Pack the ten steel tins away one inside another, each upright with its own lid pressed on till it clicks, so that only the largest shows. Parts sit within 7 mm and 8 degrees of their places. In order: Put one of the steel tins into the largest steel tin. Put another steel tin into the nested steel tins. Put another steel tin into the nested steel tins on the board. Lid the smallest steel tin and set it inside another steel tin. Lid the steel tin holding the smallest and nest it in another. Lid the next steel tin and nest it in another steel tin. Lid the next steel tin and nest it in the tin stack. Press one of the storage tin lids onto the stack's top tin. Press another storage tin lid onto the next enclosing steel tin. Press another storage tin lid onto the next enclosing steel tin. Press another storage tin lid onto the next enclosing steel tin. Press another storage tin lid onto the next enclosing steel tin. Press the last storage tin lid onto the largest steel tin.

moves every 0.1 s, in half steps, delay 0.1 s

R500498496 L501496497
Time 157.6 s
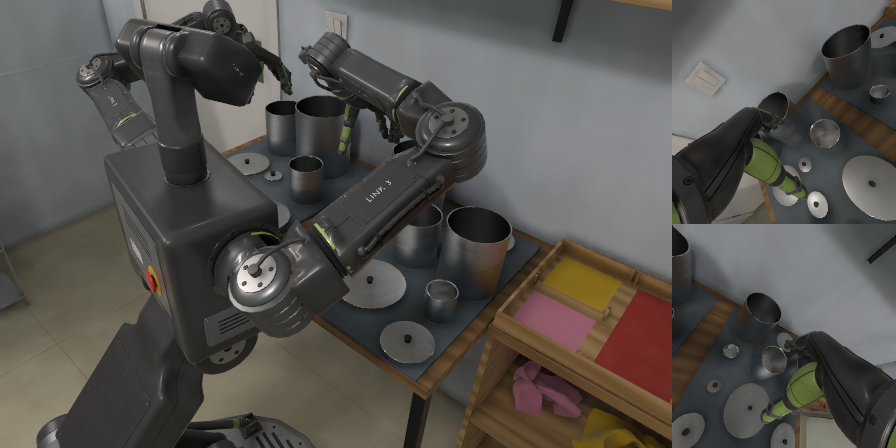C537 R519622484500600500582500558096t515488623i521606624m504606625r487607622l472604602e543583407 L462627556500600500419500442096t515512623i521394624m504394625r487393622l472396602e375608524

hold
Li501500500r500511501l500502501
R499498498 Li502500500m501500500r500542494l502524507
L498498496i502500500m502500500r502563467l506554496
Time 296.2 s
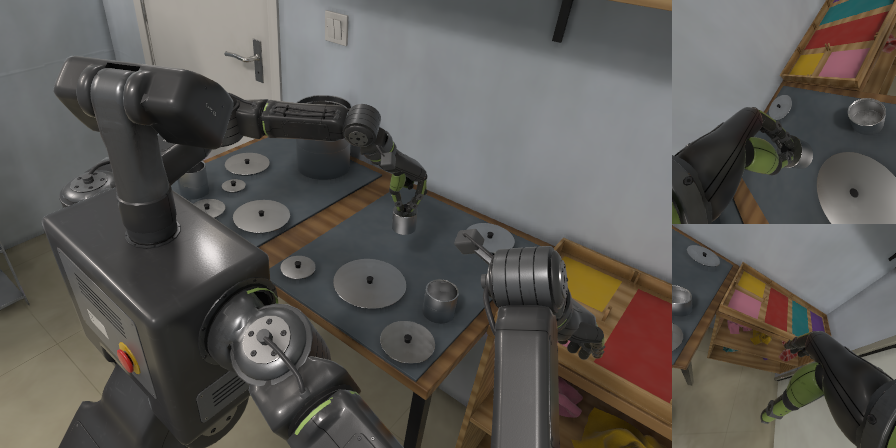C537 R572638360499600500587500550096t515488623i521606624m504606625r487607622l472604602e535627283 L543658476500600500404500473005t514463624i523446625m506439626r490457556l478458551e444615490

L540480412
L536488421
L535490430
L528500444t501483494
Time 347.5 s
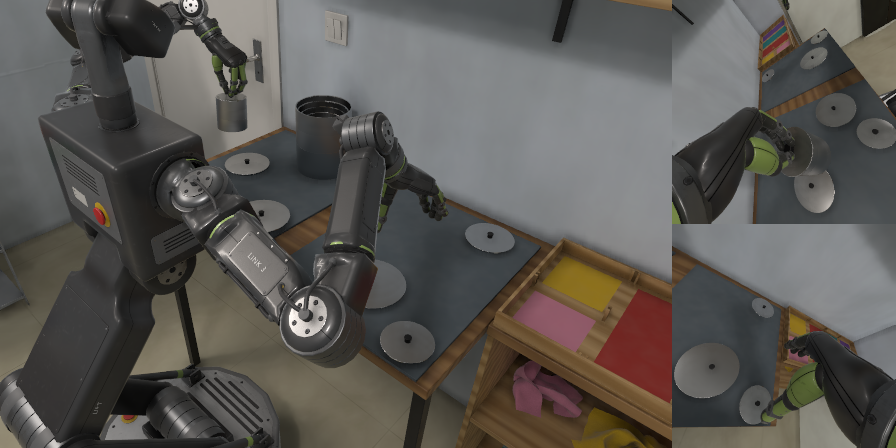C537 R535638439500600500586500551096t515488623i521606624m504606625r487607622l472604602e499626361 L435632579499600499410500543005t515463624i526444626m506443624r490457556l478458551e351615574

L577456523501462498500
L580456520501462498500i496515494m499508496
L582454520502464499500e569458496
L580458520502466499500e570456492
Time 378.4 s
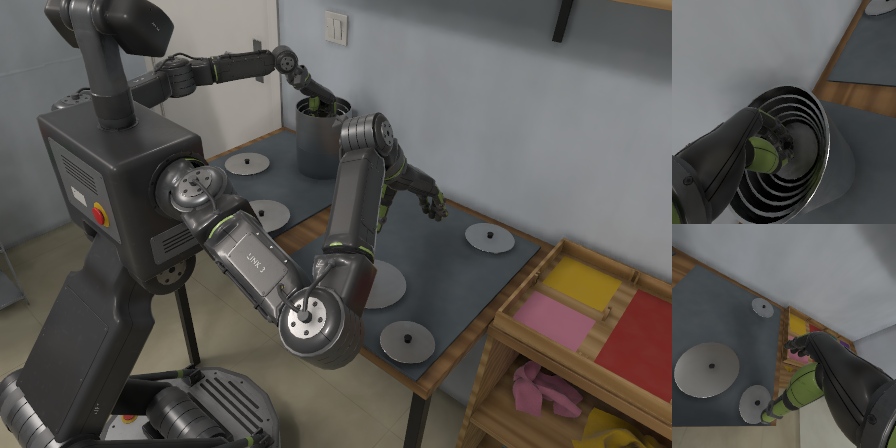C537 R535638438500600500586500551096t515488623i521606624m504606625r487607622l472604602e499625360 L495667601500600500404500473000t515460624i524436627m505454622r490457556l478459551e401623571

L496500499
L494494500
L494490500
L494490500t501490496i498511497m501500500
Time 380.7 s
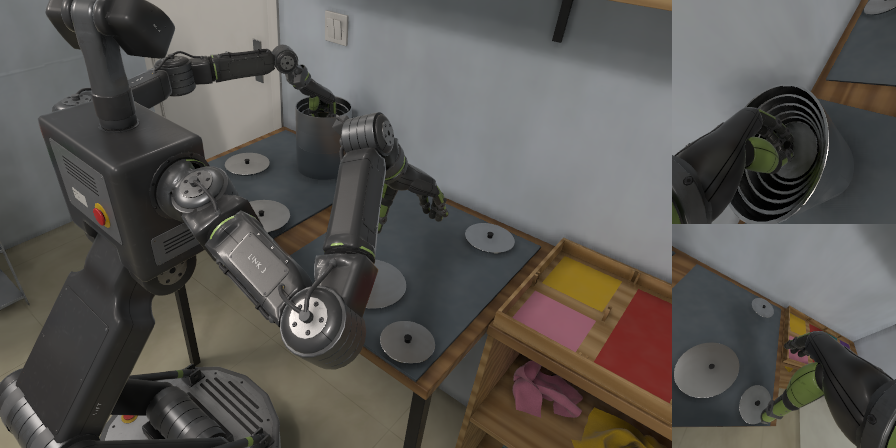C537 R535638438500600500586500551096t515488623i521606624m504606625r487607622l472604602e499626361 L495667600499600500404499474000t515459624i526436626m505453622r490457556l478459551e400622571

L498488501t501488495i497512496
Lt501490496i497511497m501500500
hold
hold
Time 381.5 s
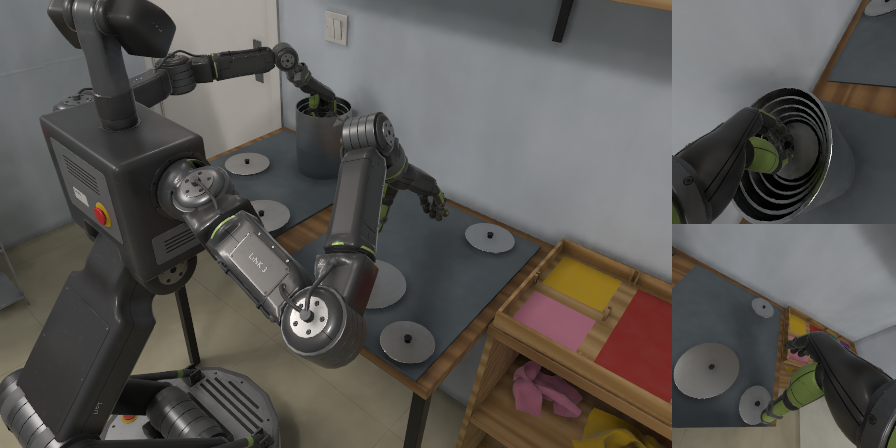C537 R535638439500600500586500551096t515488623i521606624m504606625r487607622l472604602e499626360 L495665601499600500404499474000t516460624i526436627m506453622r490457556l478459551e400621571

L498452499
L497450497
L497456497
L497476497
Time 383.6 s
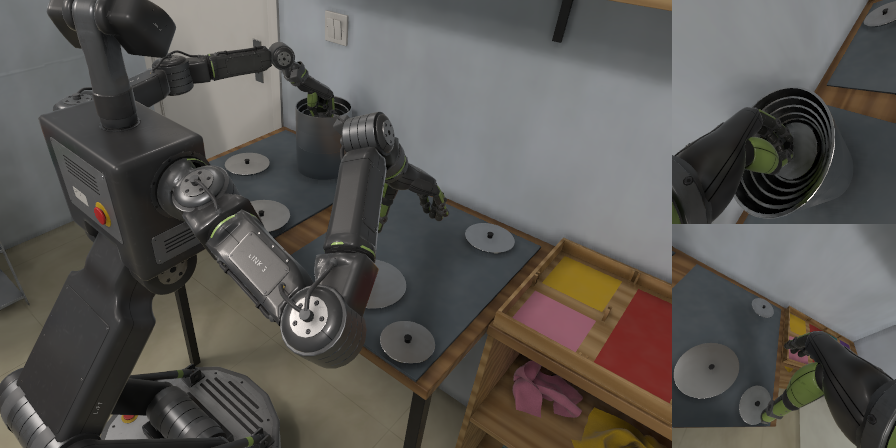C537 R535638439500600500586500551096t515488623i521606624m504606625r487607622l472604602e499626360 L494665601503600496404502474000t515459623i525436627m505453622r490457556l478459551e399622571

L498506501
L498508501
L498510501
L496510501
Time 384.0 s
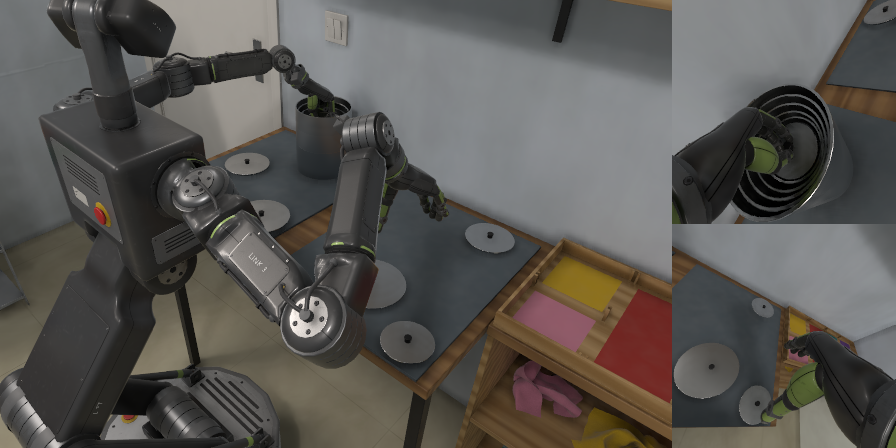C537 R535638439499600500586500551096t515488623i521606624m504606625r487607622l472604602e499626360 L495667601503600495404502474000t515459623i525436627m505453622r490457556l478459551e399623571

Lt500489496i498511497m500501500
L497510503t500487495i498512496m500502499
Lt501486495i497513496m500503499
hold
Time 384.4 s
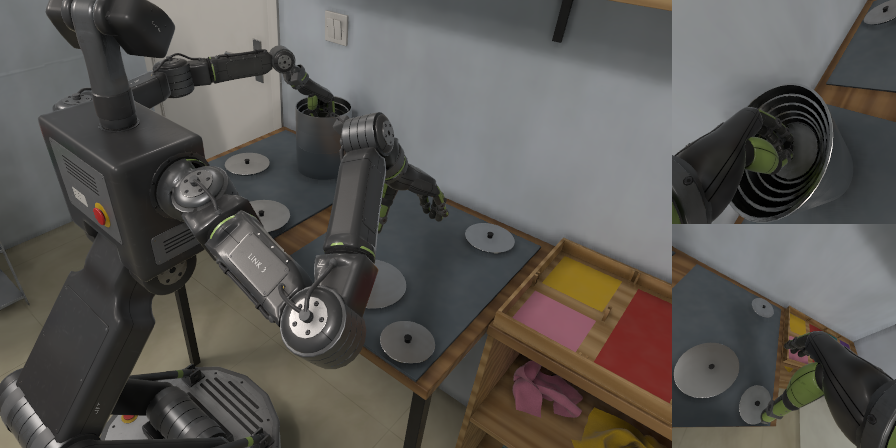C537 R535638438500600500586500551096t515488623i521606624m504606625r487607622l472604602e499625360 L495667601503600496404502474000t515459623i526436627m505453623r490457556l478459551e399623571

hold
L496502501
L496496501
L499492502
L498490501
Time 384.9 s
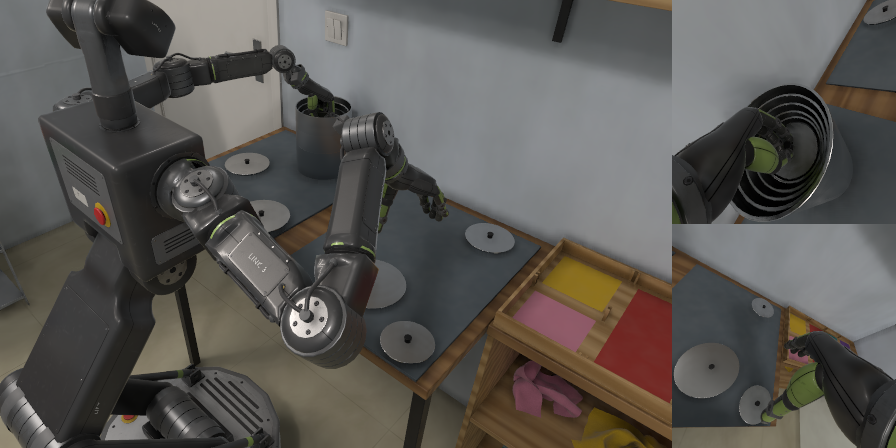C537 R535638439499600500586500551096t515488623i521606624m504606625r487607622l472604602e499625360 L494667601503600495404502474000t515459623i525436627m505453623r490457556l478459551e399623571

Lt499491497i498511497m501500500
L499496498
L499502498
L499508498t499489496i497510497
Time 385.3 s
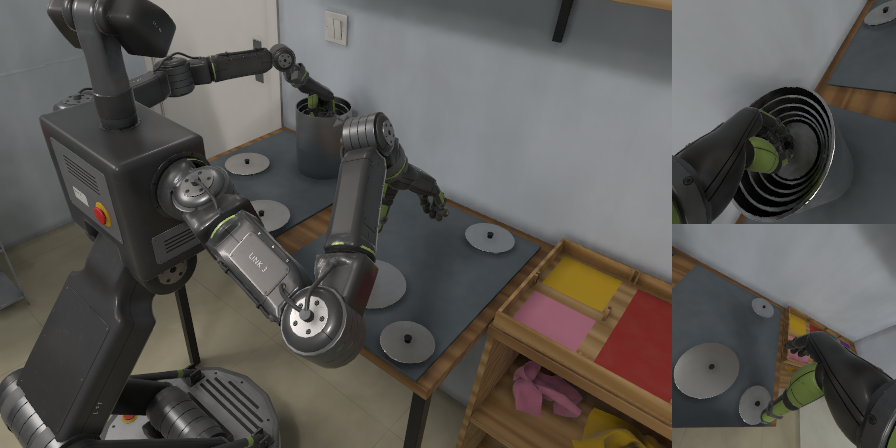C537 R535638439499600500586500551096t515488623i521606624m504606625r487607622l472604602e499626360 L495666601503600496404502473000t515460624i526437627m506453623r490457556l478459551e399623571

L498508501
L498508501
L496508501t500488495i497511496m499501499
Lt500486494i497512496m499502499
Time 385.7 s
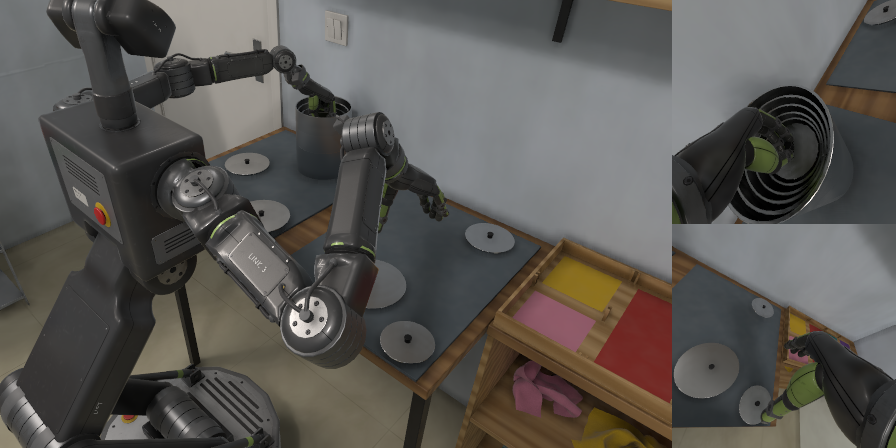C537 R535638438500600500586500551096t515488623i521606624m504606625r487607622l472604602e499625360 L495667601503600496404502473000t515460624i525436627m506453623r490457556l478459551e399624571

Lt500485494i497513496
Lm500503499
hold
Li497514496
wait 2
L497496503
L497482503
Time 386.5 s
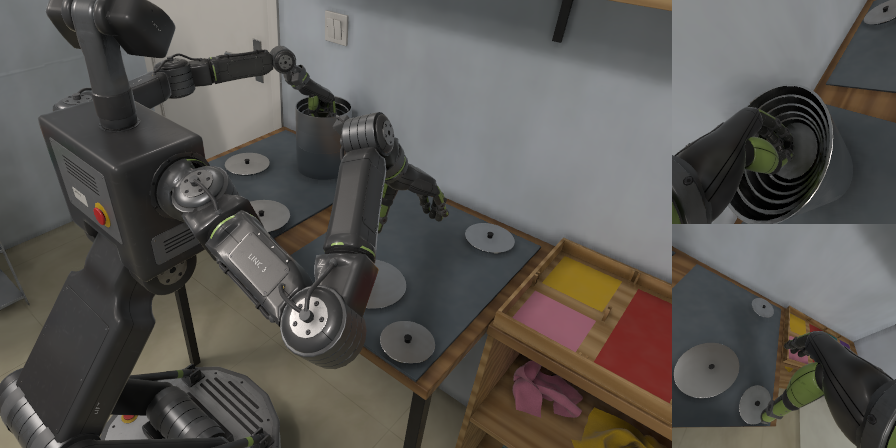C537 R535638438500600500586500551096t515488623i521606624m504606625r487607622l472604602e499625360 L495667601503600495404502474000t515459623i525436627m506453623r490457556l478459551e399624571

L499460504
L501442502t499491497i498511497m501500500
L499440498
L495450497i498510497
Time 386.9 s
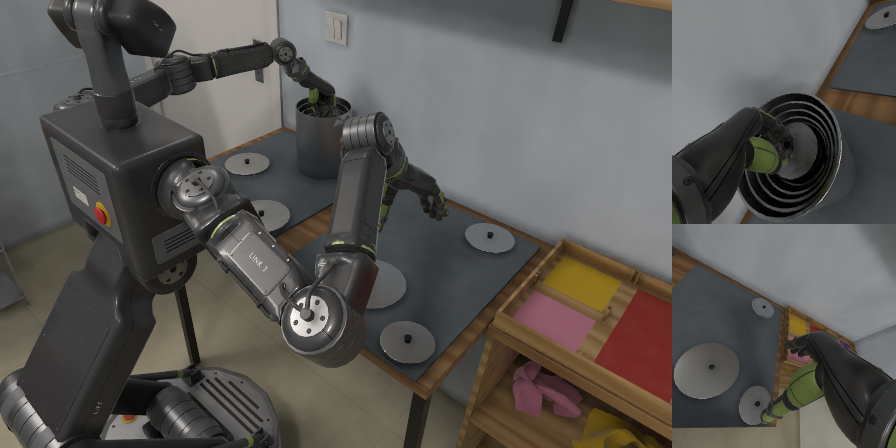C537 R535638439499600500586500551096t515488623i521606624m504606625r487607622l472604602e499625360 L495660602503600495404502473000t515459623i525436627m506453623r490457556l478459551e400620571

L496470499
hold
hold
Lt498489496m499500500
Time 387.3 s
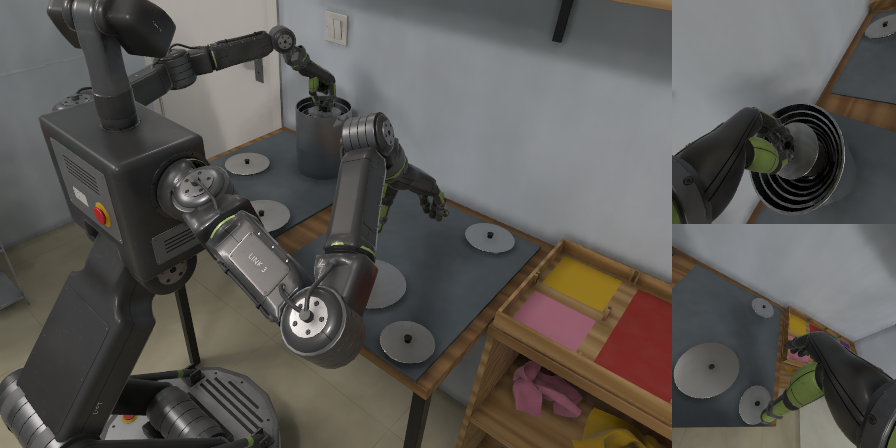C537 R535638439500600500586500551096t515488623i521606624m504606625r487607622l472604602e499626360 L495654601503600496404502473000t515460624i525437627m506453622r490457556l478459551e401617570

hold
Lt499488496
Lm500501500
Lt499490496
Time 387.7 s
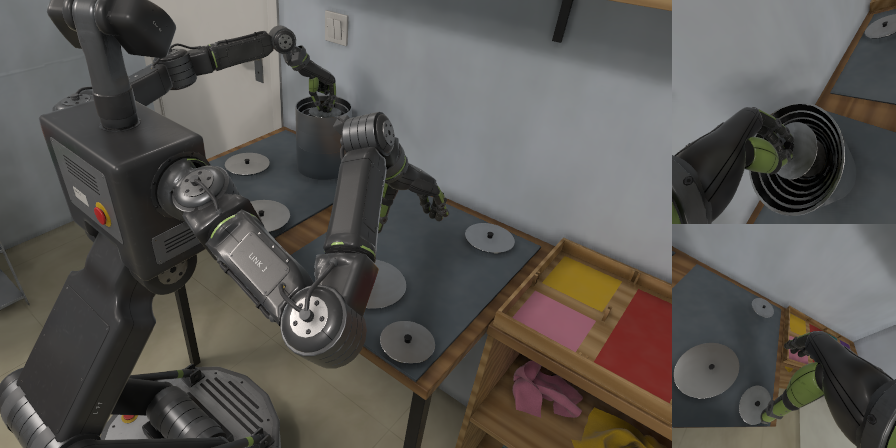C537 R535638439499600500586500551096t515488623i521606624m504606625r487607622l472604602e499626360 L495654601503600496404502473000t514459624i525437627m505453623r490457556l478459551e401617570

L496498499m500501500
L495508497
L493520496e493506504
L493530496e491510505
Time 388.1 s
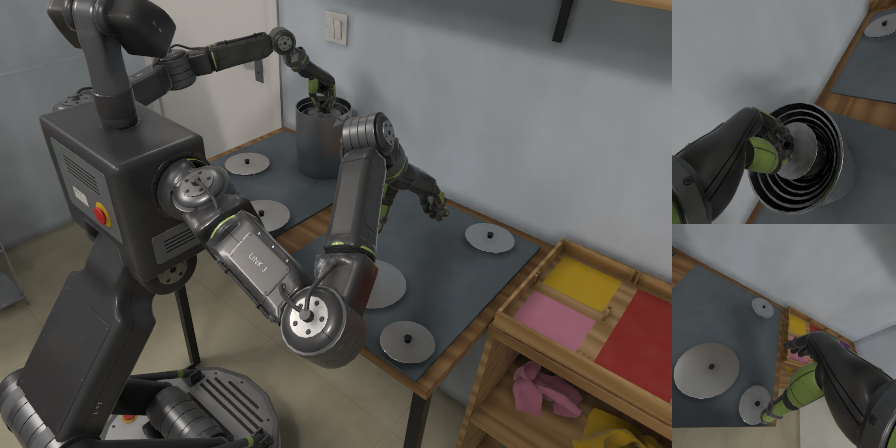C537 R535638439499600500586500551096t515488623i521606624m504606625r487607622l472604602e499626360 L495656601503600496404502474000t514459624i525437627m505453623r490457556l478459551e400618571

L493532498e493516504
L498528499e498514501
L498522499
L499514496
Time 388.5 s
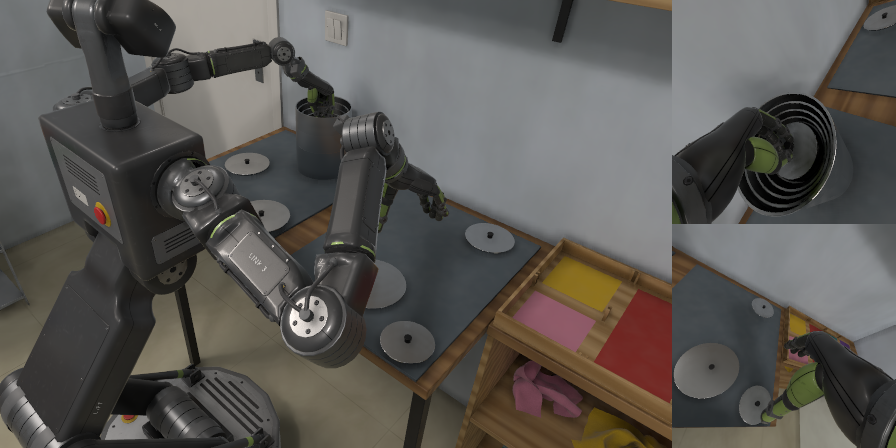C537 R535638439500600500586500551096t515488623i521606624m504606625r487607622l472604602e499625360 L494662600503600495404502473000t514459624i525437627m505453623r490457556l478459551e399620571

L498512499
L500510500
L500508500
L500504500
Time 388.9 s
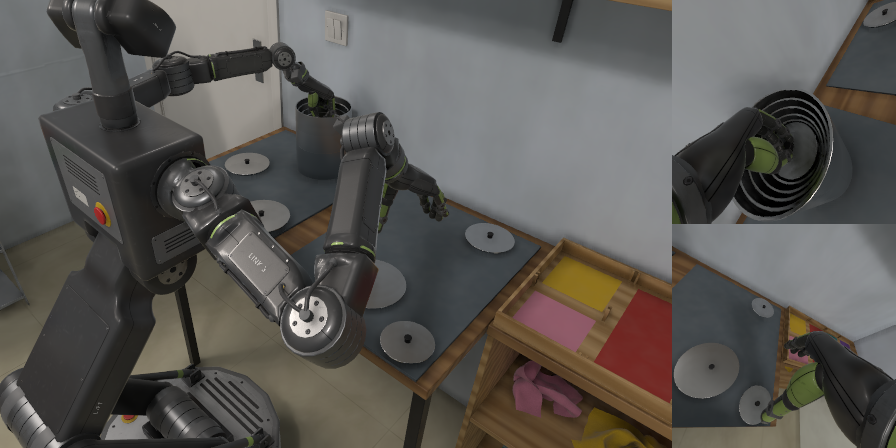C537 R535638439500600500586500551096t515488623i521606624m504606625r487607622l472604602e499625360 L495665600503600495404502473000t514459624i525437627m505453623r490457556l478459551e399622571

L498504501
L498504501
L498506501
L496506501
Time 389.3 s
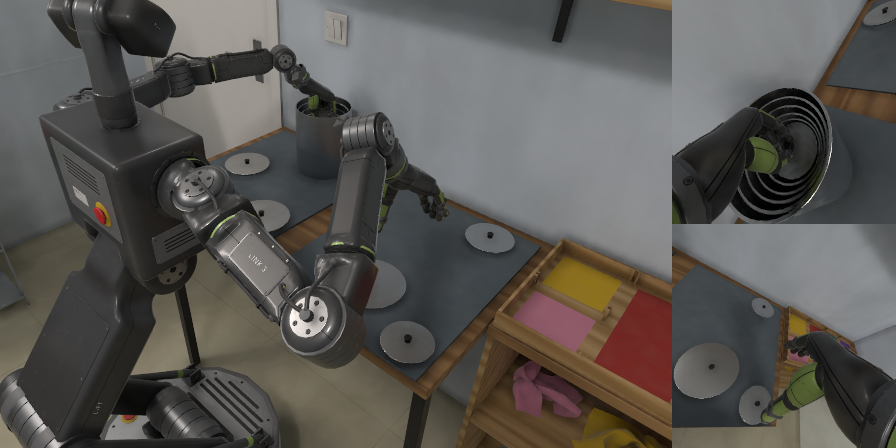C537 R535638439499600500586500551096t515488623i521606624m504606625r487607622l472604602e499625360 L495667600503600495404502474000t514459624i525437627m505453623r490457556l478459551e399623571

L496506501
L496506499
Lt500489496i498511497m500501499
Lt500487495m500502499
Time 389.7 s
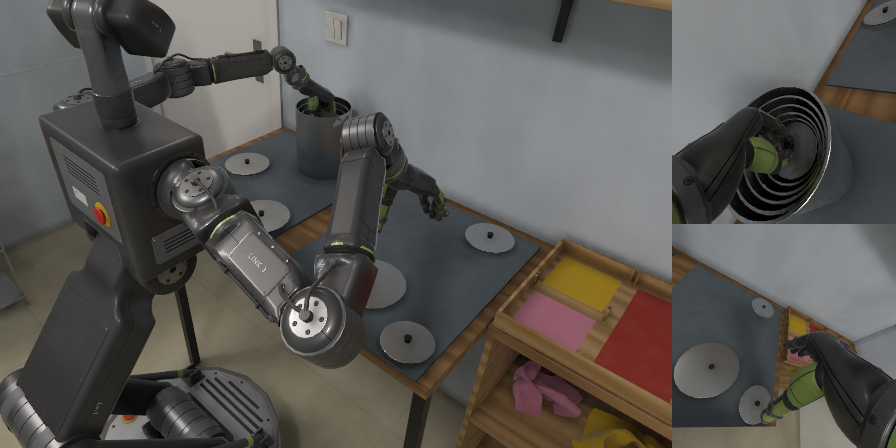C537 R535638438500600500586500551096t515488623i521606624m504606625r487607622l472604602e499625360 L495667600504600496404502473000t514459623i525437627m505453623r490457556l478459551e399623571

Lt500485494i497513496
Lm500503499
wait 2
L496512501
L496520501
L496526501
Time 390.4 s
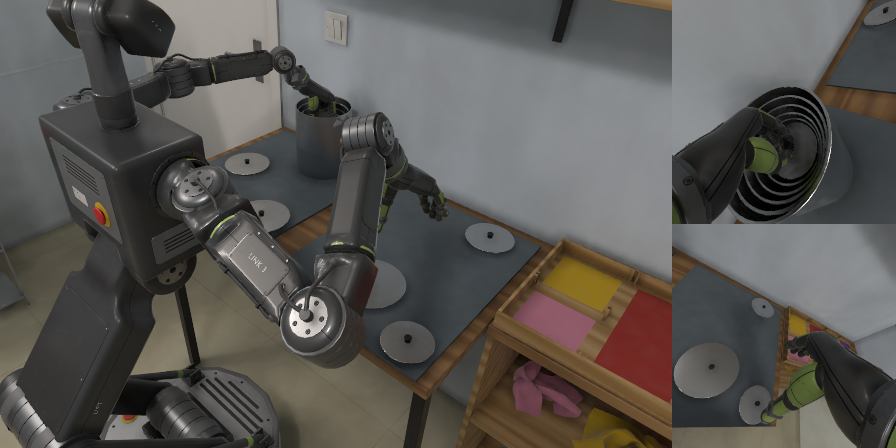C537 R535638438500600500586500551096t515488623i521606624m504606625r487607622l472604602e499625360 L495667600504600496404503473000t515459623i526437627m505453623r490457556l478459551e399624571

L499532502
L499536502t502486494i497514495
L496538501
hold
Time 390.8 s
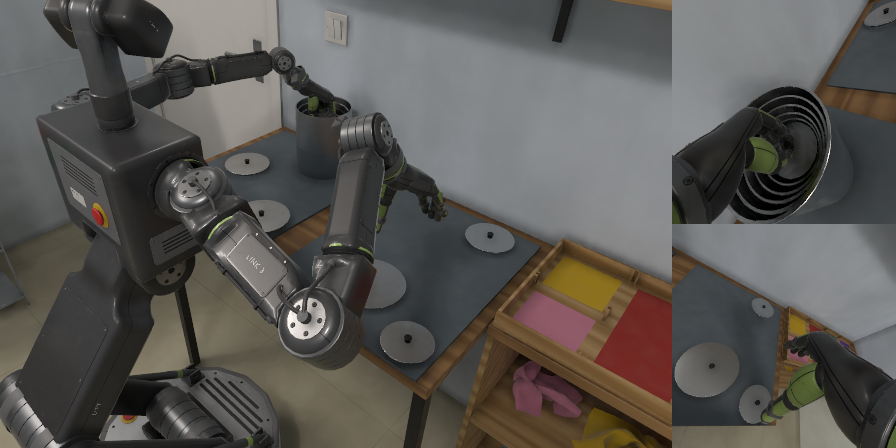C537 R535637438500600500586500551096t515488623i521606624m504606625r487607622l472604602e499625360 L495667600505600496404504473000t515459623i526437627m505453623r490457556l478459551e400624571

hold
L496530501
L496522499
L495514497
L495506497
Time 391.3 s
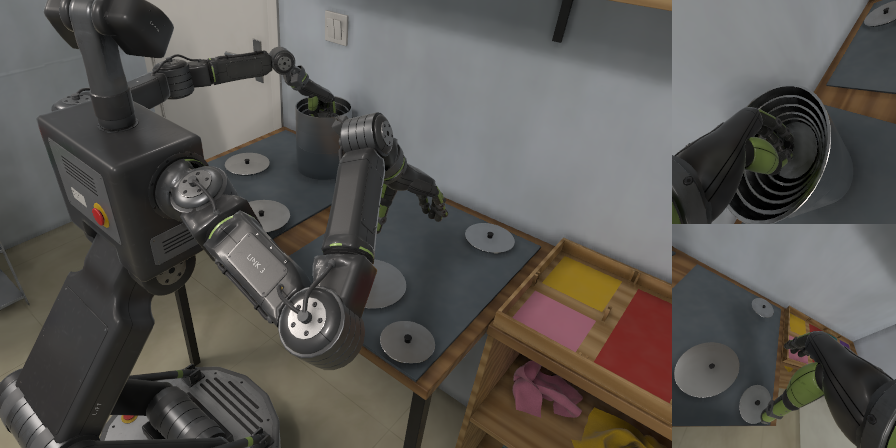C537 R535638438500600500586500551096t515488623i521606624m504606625r487607622l472604602e499625360 L495667600505600496404503473000t515459623i526437626m506453623r490457556l478459551e399624571

L493498498
L493492496
hold
Lt501490497i497511497m500501500
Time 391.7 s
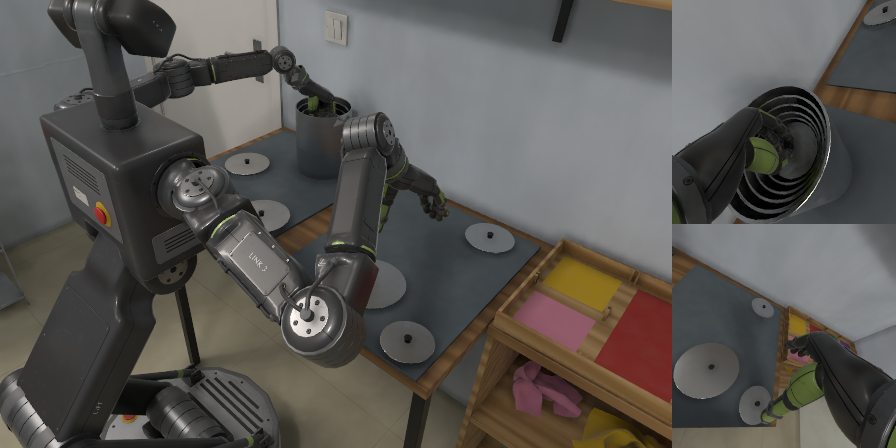C537 R536638439499600500586501551096t515488623i521606624m504606625r487607622l472604602e499625360 L495667600503600495404502473000t515459623i526437626m506454623r490457556l478459551e398624571

hold
L498496501
Lm500500499
hold
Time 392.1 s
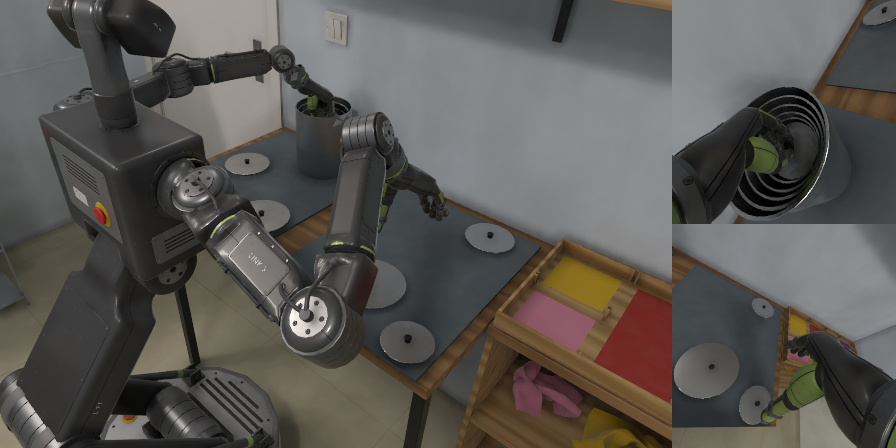C537 R535638439500600500586500551096t515488623i521606624m504606625r487607622l472604602e499625360 L494667600503600496404502473000t515460624i526437627m506454623r490457556l478459551e398623572

hold
L498488499
L496476499
L496460499
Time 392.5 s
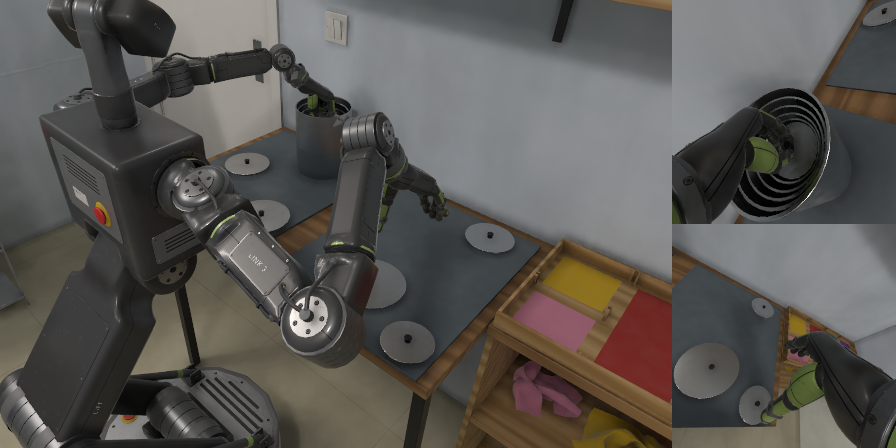C537 R535638439499600500586500551096t515488623i521606624m504606625r487607622l472604602e499625360 L495664600503600496404502474000t515459624i526437627m505453622r490457556l478459551e398622572

L496450499e504470499
L498450499
L498456499
L498474499
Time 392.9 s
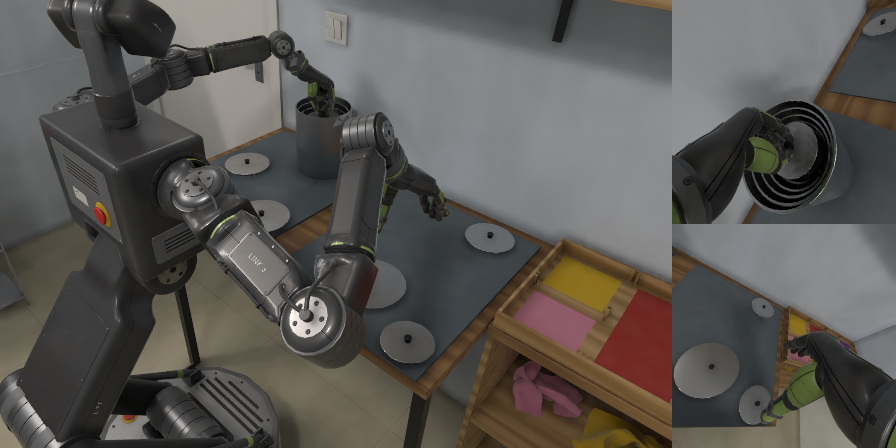C537 R535638439499600500586500551096t515488623i521606624m504606625r487607622l472604602e499626360 L494655600503600496404502473000t515459624i526437627m505453622r490457556l478459551e399617571

hold
L498498501
hold
hold
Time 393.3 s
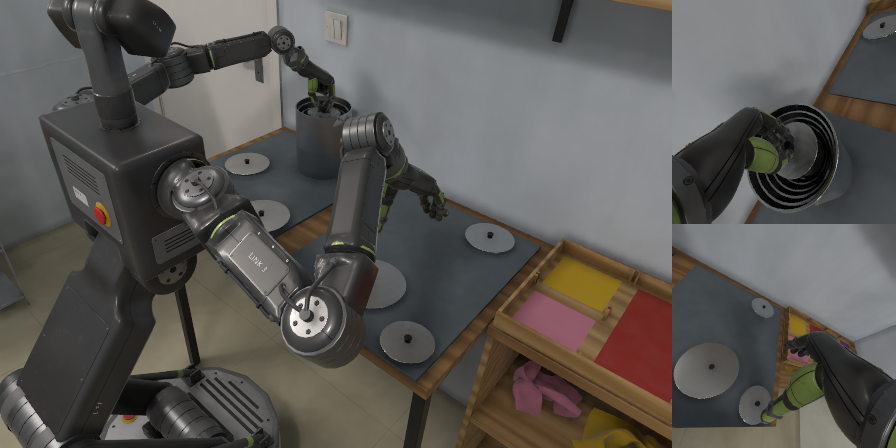C537 R535638439499600500586500551096t515488623i521606624m504606625r487607622l472604602e499626360 L495654600503600495404502473000t515459624i526437627m505453622r490457556l478459551e399617571

hold
L496490501
L496480501
L499472502
L499466504
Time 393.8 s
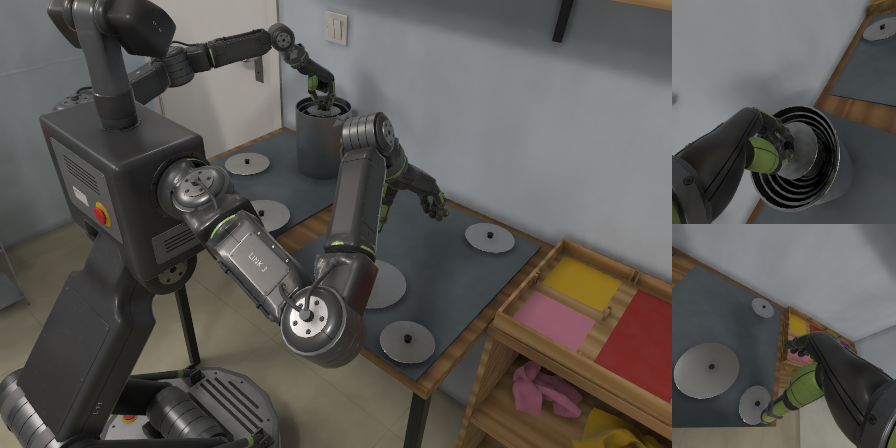C537 R535638439500600500586500551096t515488623i521606624m504606625r487607622l472604602e499626360 L495651600503600496404502473000t515459624i526437627m505453622r490457556l478459551e400615571

L499466511
L501468518
L500476525
L500482525
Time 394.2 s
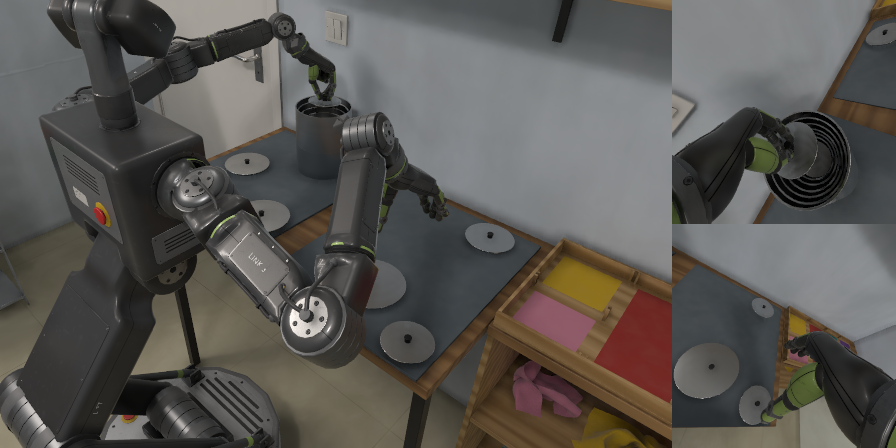C537 R535638439500600500586500551096t515488623i521606624m504606625r487607622l472604602e499626360 L495645603503600495404502474000t515459624i526437627m505453622r490457556l478459551e402613569

L497492521
L498496515
hold
hold
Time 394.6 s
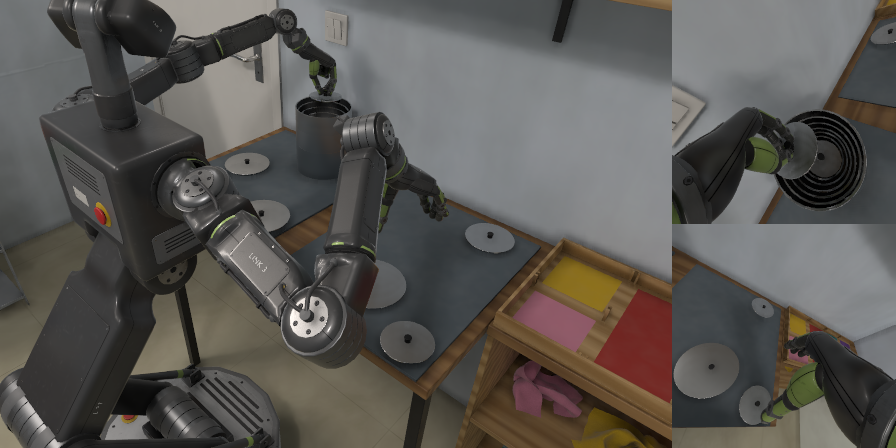C537 R535638439499600500586500551096t515488623i521606624m504606625r487607622l472604602e499626360 L495644607503600495404502473000t515459624i526437627m505453622r490457556l478459551e407611567

hold
hold
hold
L497498495503500497500
L496500486506500492500
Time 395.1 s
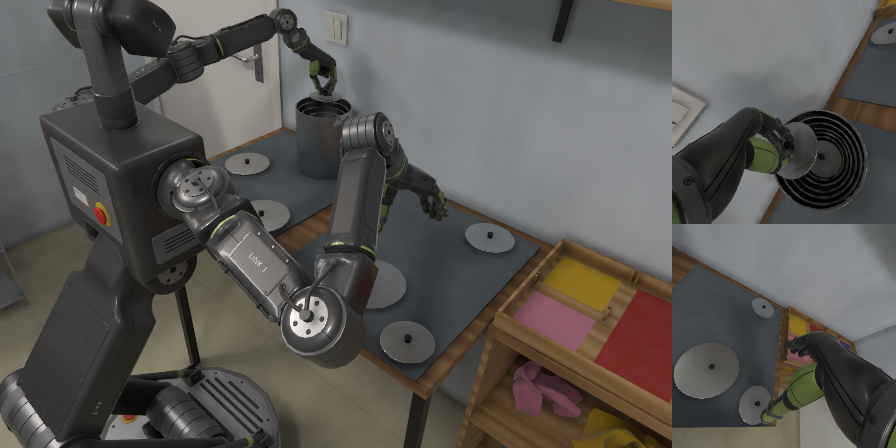C537 R535638439499600500586500551096t515488623i521606624m504606625r487607622l472604602e499626360 L496644607504600497404503474000t515459624i526437627m505453622r490457556l478459551e406612568

L493506481509500487500
L492514477508500485500
L491526475508500485500e446518521
L492538477509500487500
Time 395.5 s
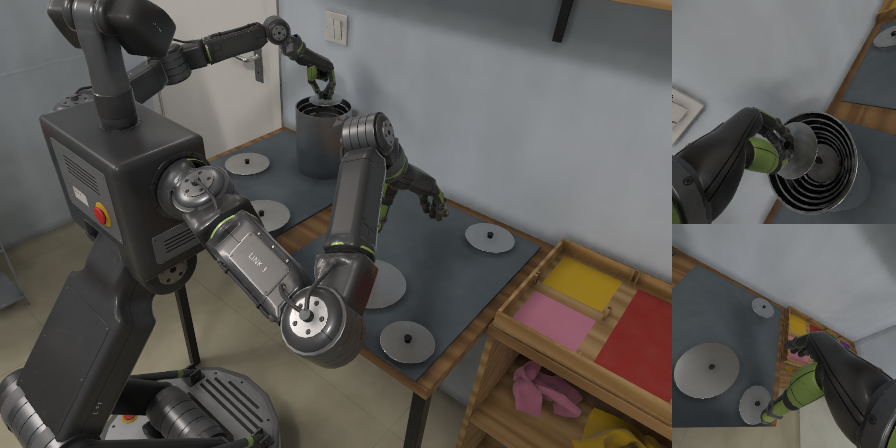C537 R535638439499600500586500551096t515488623i521606624m504606625r487607622l472604602e499626360 L495646603512599502404513474000t515459624i526437627m505453622r490457556l478459551e397615572

L493546483
L497550490
L501548496
L501540498
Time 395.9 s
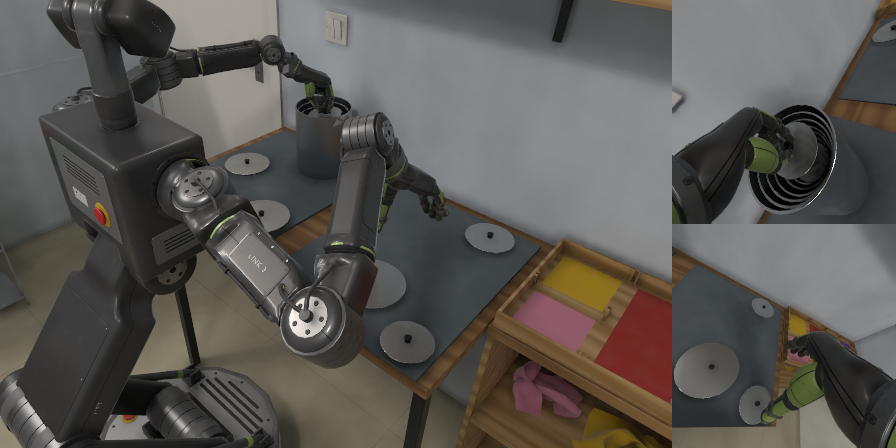C537 R535638439499600500586500551096t515488623i521606624m504606625r487607622l472604602e499626360 L495656600516599506405517474000t515459624i526437627m505453622r490457556l478459551e391619574

L499532498
L496524501t500489496i497510497m500501500
L495520503
L497514503
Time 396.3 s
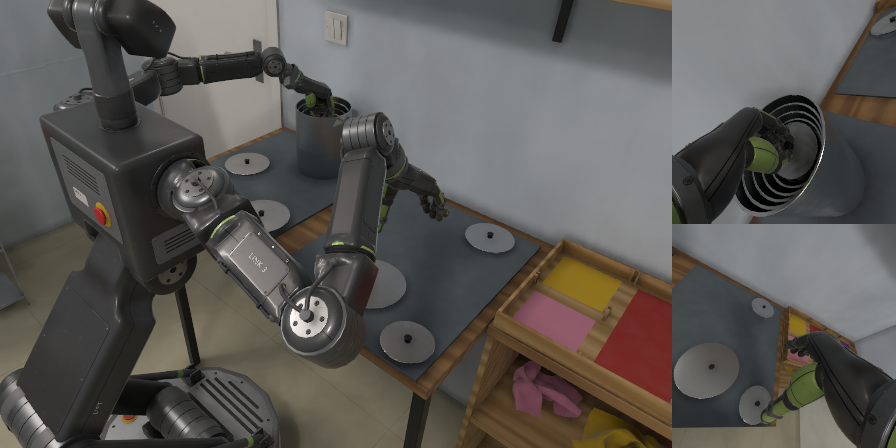C537 R535638439499600500586500551096t515488623i521606624m504606625r487607622l472604602e499626360 L495664600516599505405517474000t515459624i526437627m505453623r490457556l478459551e391624574

L499510502
L496506501
L496504501
L494502500
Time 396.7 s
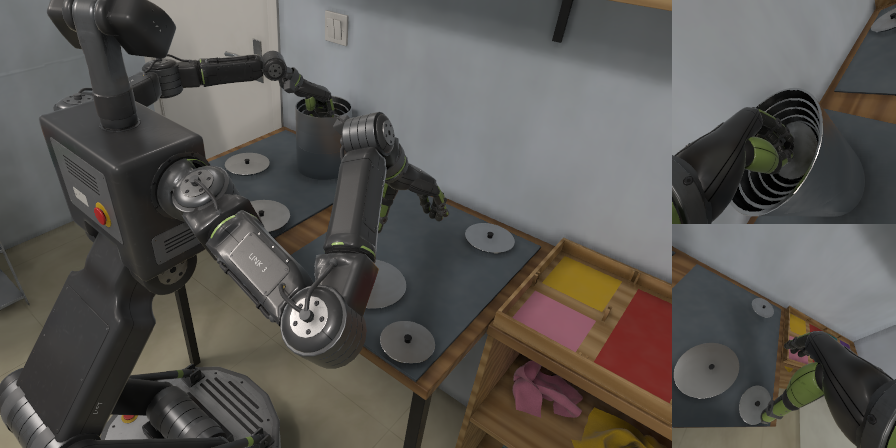C537 R535638439500600500586500551096t515488623i521606624m504606625r487607622l472604602e499626360 L495666601516599505405517474000t515459624i526437627m505453623r490457556l478459551e391625574

L494500500
L494500500
L494500500
L494498500501500502500
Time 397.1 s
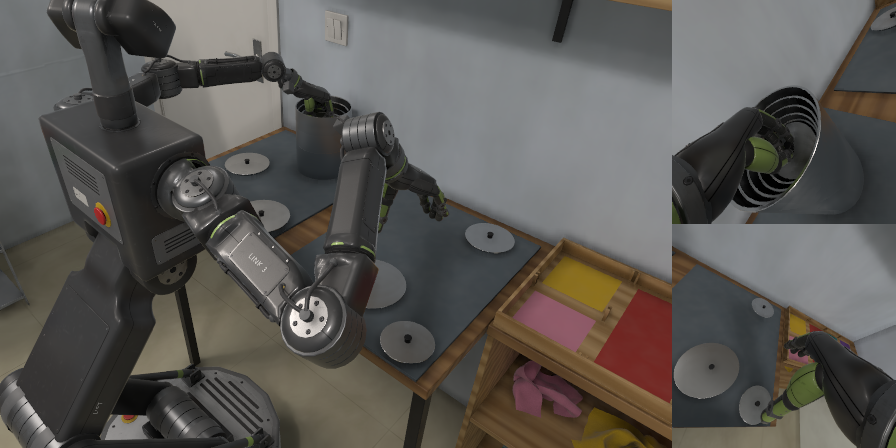C537 R535638439499600500586500551096t515488623i521606624m504606625r487607622l472604602e499626360 L495666600516599505405517474000t515459624i525437627m505453623r490457556l478459551e390625574

L496500499497500505500
L498502501496500509500
L498502501497500511500
L500502500497500511500
